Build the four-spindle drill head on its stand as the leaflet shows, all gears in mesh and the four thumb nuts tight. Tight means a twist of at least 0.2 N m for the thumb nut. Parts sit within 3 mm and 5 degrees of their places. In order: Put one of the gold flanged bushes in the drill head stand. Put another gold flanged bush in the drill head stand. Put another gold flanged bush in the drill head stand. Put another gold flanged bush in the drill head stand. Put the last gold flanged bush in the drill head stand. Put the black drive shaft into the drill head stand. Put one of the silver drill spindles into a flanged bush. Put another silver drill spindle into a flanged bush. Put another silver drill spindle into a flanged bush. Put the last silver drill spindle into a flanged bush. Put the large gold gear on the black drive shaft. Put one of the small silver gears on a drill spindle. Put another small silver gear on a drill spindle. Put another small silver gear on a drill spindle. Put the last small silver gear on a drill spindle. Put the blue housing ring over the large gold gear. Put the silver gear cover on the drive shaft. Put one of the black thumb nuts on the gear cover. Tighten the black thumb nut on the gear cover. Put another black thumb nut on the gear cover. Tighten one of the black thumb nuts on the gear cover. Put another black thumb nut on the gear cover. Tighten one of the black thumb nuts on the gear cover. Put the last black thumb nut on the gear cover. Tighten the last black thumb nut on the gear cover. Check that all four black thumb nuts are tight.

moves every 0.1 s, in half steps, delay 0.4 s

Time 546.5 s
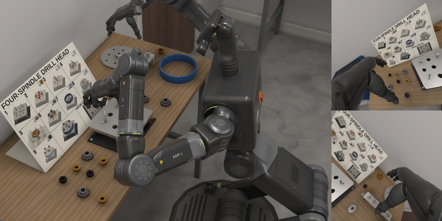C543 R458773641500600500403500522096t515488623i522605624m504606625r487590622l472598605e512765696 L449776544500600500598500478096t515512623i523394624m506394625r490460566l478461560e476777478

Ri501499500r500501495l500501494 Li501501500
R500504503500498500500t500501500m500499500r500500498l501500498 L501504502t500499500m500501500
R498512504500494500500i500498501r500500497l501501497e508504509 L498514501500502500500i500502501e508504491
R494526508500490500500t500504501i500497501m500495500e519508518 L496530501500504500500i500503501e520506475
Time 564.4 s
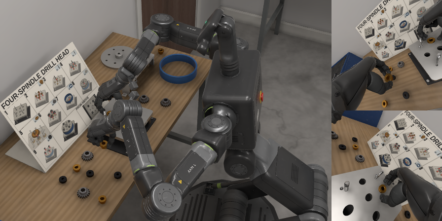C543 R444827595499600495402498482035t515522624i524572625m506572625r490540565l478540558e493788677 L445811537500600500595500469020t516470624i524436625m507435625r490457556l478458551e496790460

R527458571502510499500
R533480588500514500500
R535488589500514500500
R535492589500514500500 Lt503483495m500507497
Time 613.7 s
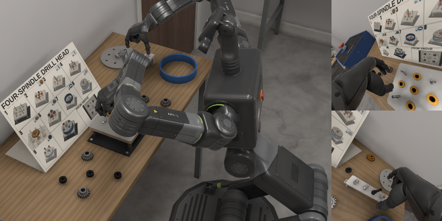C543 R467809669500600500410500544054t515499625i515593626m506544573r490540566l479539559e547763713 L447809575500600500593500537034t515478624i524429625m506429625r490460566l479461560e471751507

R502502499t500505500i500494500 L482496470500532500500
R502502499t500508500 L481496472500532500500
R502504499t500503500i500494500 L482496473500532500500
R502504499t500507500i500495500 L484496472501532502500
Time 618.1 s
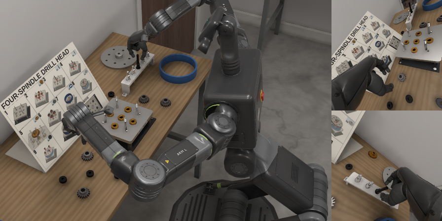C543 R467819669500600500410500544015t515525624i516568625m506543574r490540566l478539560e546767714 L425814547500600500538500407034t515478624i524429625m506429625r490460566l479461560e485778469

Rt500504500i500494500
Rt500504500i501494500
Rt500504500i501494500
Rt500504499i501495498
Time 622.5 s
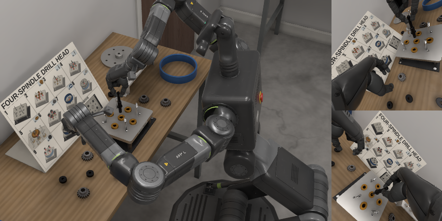C543 R454802588500600500403500522000t515537624i516555625m506545563r490542556l478542551e503740658 L425814546500600500538500407034t515478624i524429625m506429625r490460566l479461560e485780469

Rt504521492r500501500
hold
hold
R501496504
hold
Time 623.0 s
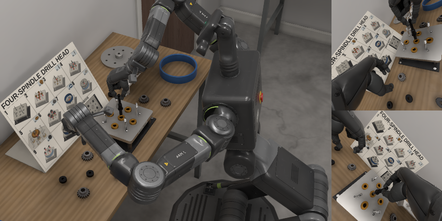C543 R454804588500600500403500522000t515537624i516555625m506545563r490542556l478542551e502741658 L425814546500600500537500407034t515478624i524429625m506429625r490460566l479461560e485779469

R503498503
hold
hold
hold
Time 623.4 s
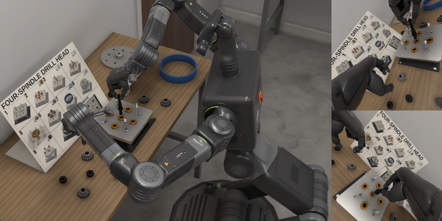C543 R454804588500600500403500522000t515537624i516555625m506545563r490543556l478542551e503741658 L425814546500600500538500407034t515478624i524429625m506429625r490460566l479461560e485779469

R504500502
R505504503501500502500
R505506503
R504508502501500502500
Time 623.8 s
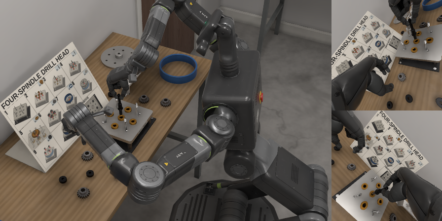C543 R454804589500600500403500522000t515537624i516555625m506545563r490543556l478542551e503741658 L425814546500600500538500407034t515478624i524429625m506429625r490460566l479461560e485779469

R503508500
R503506500
R503506500
R504506502
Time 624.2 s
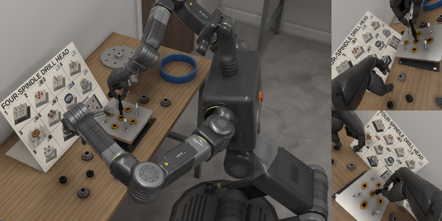C543 R455805589499600501403499522000t515537624i516555625m506545563r490543556l478542551e502741658 L425814546500600500538500407034t515478624i524429625m506429625r490460566l479461560e485779469

R504508502
R503508503
R501508502
R501508502
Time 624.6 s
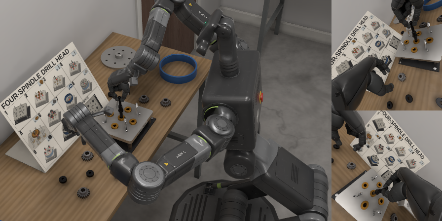C543 R455807589499600501403499522000t515537624i516555625m506545563r490543556l478542551e502742658 L425814546500600500538500407034t515478624i524429625m506429625r490460566l479461560e485779469

R504508502
R504508502
R503508503
R501510502
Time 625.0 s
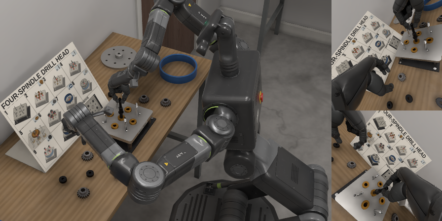C543 R455810589499600501403499522000t515537624i516555625m506545563r490543556l478542551e501743658 L425814546500600500538500407034t515478624i524429625m506429625r490460566l479461560e485779469

R503510500
R504508502
R504508502
R503508503
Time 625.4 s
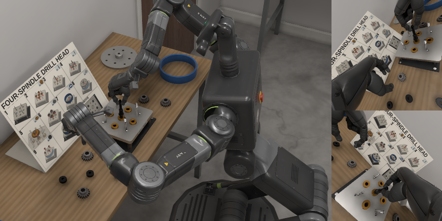C543 R455812589499600501403499522000t515537624i516555625m506545563r490543556l478542551e500743657 L425814546500600500538500407034t515478624i524429625m506429625r490460566l479461560e485779469

hold
hold
hold
Rt502511496i502490496
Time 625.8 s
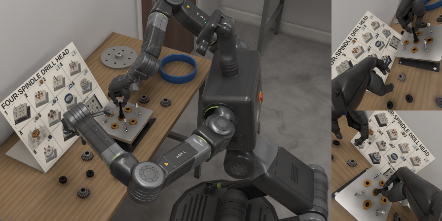C543 R455814589499600501403499522000t515537624i516555625m506545563r490543556l478542551e500744657 L425814546500600500538500407034t515478624i524429625m506429625r490460566l479461560e485779469

Rt500501500i500499500
Rt500499500i500501500
Rt500498500i500501500
Rt500498500i500502500
Rt500498500i499502500
Rt500493500i499508499m500499504r500498503l501498502
Rt500494500r500497504l501497503
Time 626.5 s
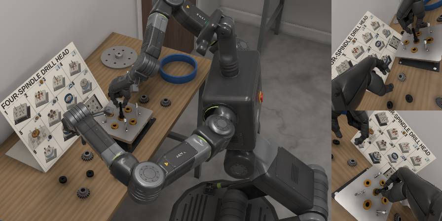C543 R455815589499600501403499522001t515535624i516557626m506545563r490543556l478542551e499745657 L425814546500600500538500407034t515478624i524429625m506429625r490460566l479461560e485779469

Rt500497500i499506500m500499508r500498507l500499504
Rm500500505l500499503
Rm500501504r500500504
Rm500500502l500500502
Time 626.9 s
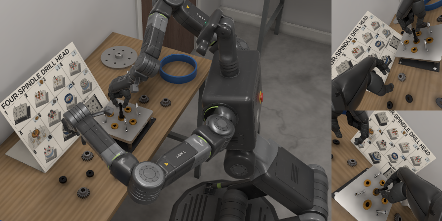C543 R455815589499600501403499522005t515532624i516559626m506545564r490543557l478541551e499745657 L425814546500600500538500407034t515478624i524429625m506429625r490460566l479461560e485779469

Rm500500503r500500502
Rr500500502l501500502
Rl501500502
R503494500
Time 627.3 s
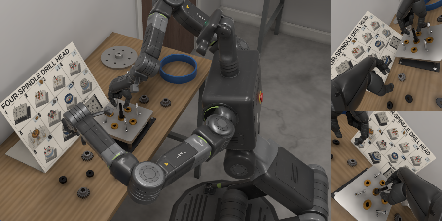C543 R455815589499600501403499522011t515529624i515566626m507544571r490540564l478539556e499745657 L425814546500600500537500407034t515478624i524429625m506429625r490460566l479461560e485779469

R503484500l500500502
R503468500l500500501
R503450503497500500500
R503446519497498500500t500499500
R502456546499492498500
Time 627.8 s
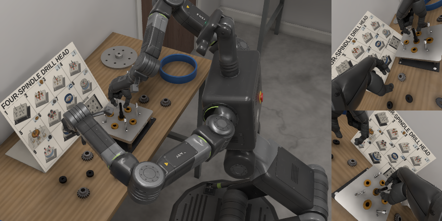C543 R455815589499600501403499522011t515529624i515566626m507544574r490540566l479539559e499745657 L425814546500600500538500407034t515478624i524429625m506429625r490460566l479461560e485779469

R504478568500488500500e532502570
R502500582500486500500e532512580
R504510587500486500500
R505510585500486500500
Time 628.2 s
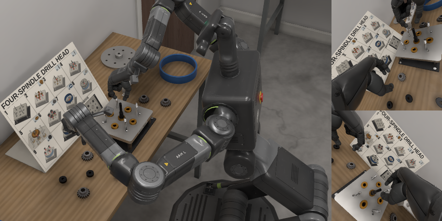C543 R455806591499600500402499521011t515528624i515566626m507544574r490540566l479539559e502742660 L425814546500600500538500407034t515478624i524429625m506429625r490460566l479461560e485779469

R507514584500486500500i500501500
R506514587500486500500
R506514587500486500500t500499500
R506512587500486500500e556536571
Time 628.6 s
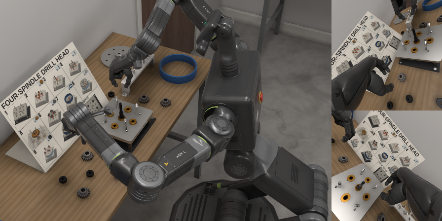C543 R455805608499600500401499511012t515528624i515566626m507544574r490540566l479539559e509744676 L425814546500600500537500407034t515478624i524429625m506429625r490460566l479461560e485780469

R506512587500486500500e559536565
R507510584500486500500e558540558
R507520581500486500500e556544552
R504532575500486500500
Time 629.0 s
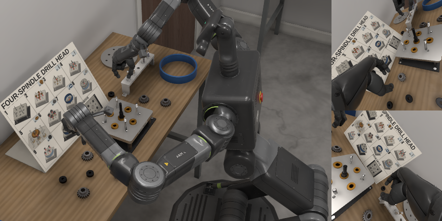C543 R456809626499600500400499501013t515527624i515567626m507544574r490540566l479539559e518752693 L425814546500600500538500407034t515478624i524429625m506429625r490460566l479461560e485780469

R504540557500490500500
R504550529
R502546506
R500536500
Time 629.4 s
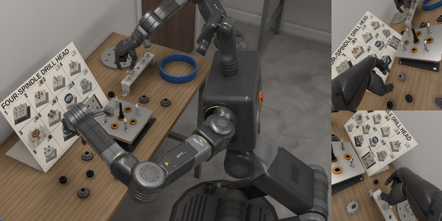C543 R457813643499600500400499491013t515527624i515567626m507544574r490540566l479539559e531761706 L425814546500600500538500407034t515478624i524429625m506429625r490460566l479461560e485780469

R500520500
R503508500
hold
hold
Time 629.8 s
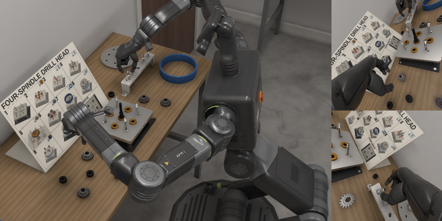C543 R457822648500600500401500487013t515527624i515567626m507544574r490540566l479539559e535768711 L425814546500600500538500407034t515478624i524429625m506429625r490460566l479461560e485780469

hold
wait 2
R502498499
hold
hold
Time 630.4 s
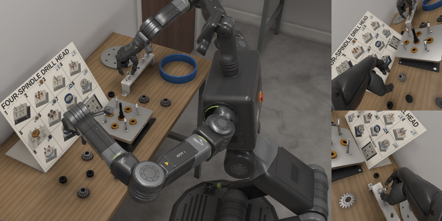C543 R457825648500600500401500488013t515527624i515567626m507544574r490540566l479539559e534769711 L425814546500600500538500407034t515478624i524429625m506429625r490460566l479461560e485780469

R500498500
hold
hold
R503496503
R502496506
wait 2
Rt500503500i500496500
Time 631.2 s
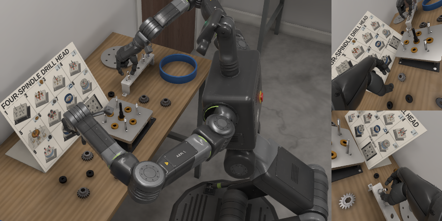C543 R457825648500600500401500488013t515527624i515567626m507544574r490540566l479539559e534769711 L425814546500600500538500407034t515478624i524429625m506429625r490460566l479461560e485780469

Rt500506500i500494500
Ri501494500
Rt500505500i501493500
Rt500505500i501494500
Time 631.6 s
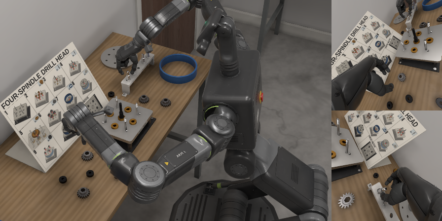C543 R457824649500600500401500488013t515527624i515567626m507544574r490540566l479539559e535769711 L425814546500600500538500407034t515478624i524429625m506429625r490460566l479461560e485780469

Rt500505500i501494500
Rt500505500i501493500
Rt500504498i500494498
Rt501513495i502487494m500500498r500500498l500500498
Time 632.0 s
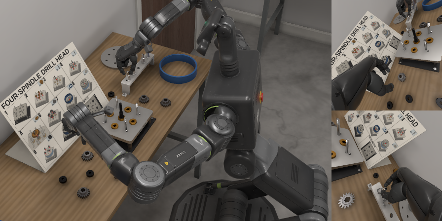C543 R457824649500600500401500488003t515533625i516559626m507544574r490540566l479539559e535769711 L425814546500600500538500407034t515478624i524429625m506429625r490460566l479461560e485780469

Rt502521492i503481491m500500497r500500497
Rt503523491i504480490m500500497l501500497
Ri502480491m500500497r500500497
Rt506520492m500500497r500500497l501501497
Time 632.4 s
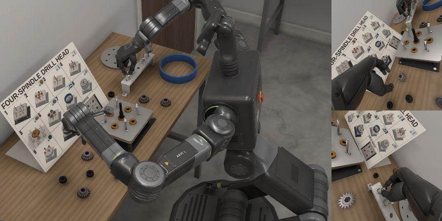C543 R457824649500600500401500488000t515534625i516555626m507544574r490540566l479539559e535769711 L425814546500600500538500407034t515478624i524429625m506429625r490460566l479461560e485780469

Rt507514496i501486495m500500497
Rt507509498i501491497m500500497r500500497l500500498
R503496500m500500497l500500498
R501486502m500500497r500501497l500500498
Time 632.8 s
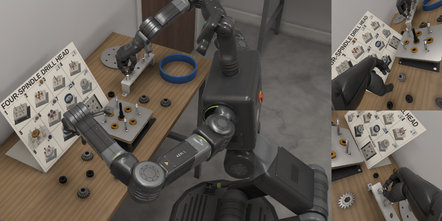C543 R457824649500600500401500488000t511537624i517554625m507544570r490540562l479539556e535769711 L425814546500600500537500407034t515478624i524429625m506429625r490460566l479461560e485780469

R501474502m500500497l500501498
R501456502t501511496r500501498
R502438499e506472492
R502418496t500513495i502488495m500501499r500501499l500501499e506464489 Le500498500
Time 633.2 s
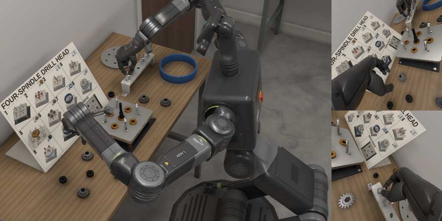C543 R457824649500600500401500488000t516535625i516555626m507544566r490540559l479540553e535769711 L425814546500600500537500407034t515478624i524429625m506429625r490460566l479461560e485780469

R502410493t501515495i503485494e502464487
R500408479500498500500t501517494i503483493r500501499e491460481
R496420461500496500500t501519493i503482492r500501499e478458471
R490436440500494500500t501521492i503480491e464458462
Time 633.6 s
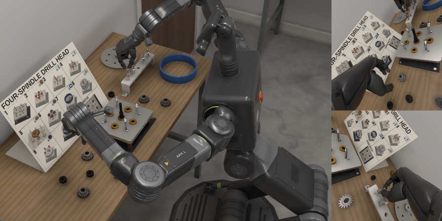C543 R457814649499600500401499488000t517535624i516555626m507544564r490541557l479541552e536766710 L425814547500600500538500407034t515478624i524429625m506429625r490460566l479461560e485780469

R486448425500494500500e455458454
R483456419500492500500i504480491e454460450
R483462419500492500500i501479490
R482474418
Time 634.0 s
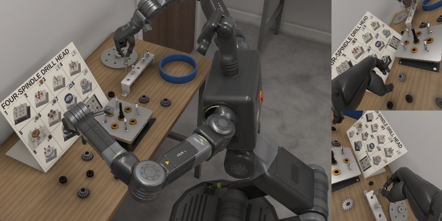C543 R456797643499600500401499486000t516536624i516555625m507545563r490542556l478541551e534758707 L425814546500600500538500407034t515478624i524429625m506429625r490460566l479461560e485779469

R481486416498496501500t505520492
R481494414
R479496412501498502500e453476430
R480502409501498502500e454478426
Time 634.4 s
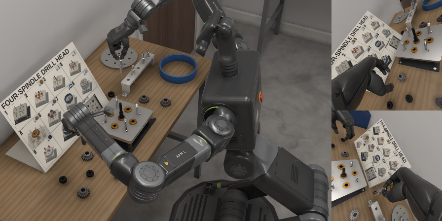C543 R452789626500600500402500481000t514537624i517555625m507545563r490543556l478541551e525749696 L425814546500600500538500407034t515478624i524429625m506429625r490460566l479461560e485779469

R482508412e457486429
R487532430498498501500e461502446
R489554451e466512463
R494566478e473520484
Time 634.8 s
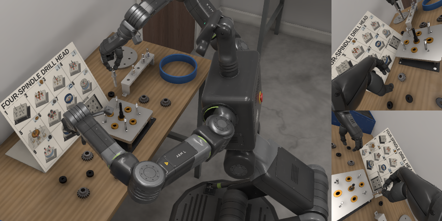C543 R447788608500600501402500479000t515537624i518555626m507545563r490543556l478541551e514744683 L425814546500600500538500407034t515478624i524429625m506429625r490460566l479461560e485779469

R499560496e483520499
R505548503e490518504
R505530503e494512502
R504512502500498500500e496506501
